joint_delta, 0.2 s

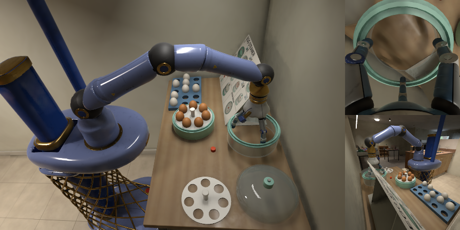R joints -4 58 10 59 -10 64 -97, 663 97 111, 0 0 -100, -35 94 0, 138, tips 0 -76 148, 67 40 148, -67 40 148. Torso joints 565. Base. Camera 518 -543 780, -20 72 -67, 98 15 -13

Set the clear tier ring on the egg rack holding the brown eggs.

R502478503494502529498504t500487495i528513482m473511484 B500500500
